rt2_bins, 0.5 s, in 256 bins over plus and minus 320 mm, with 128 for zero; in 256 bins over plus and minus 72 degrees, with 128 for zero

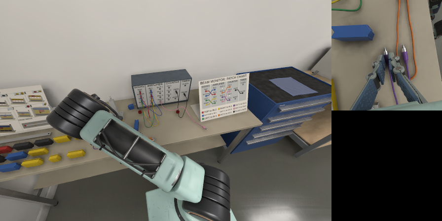R 487 268 26, 2 -36 -93, -100 -6 1, 10. Base. Head -14 46. Camera -2 115 706, 68 -17 -72, -25 -97 0

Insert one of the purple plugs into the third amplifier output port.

0 128 128 152 128 129 129 255 128 128 128 128 128
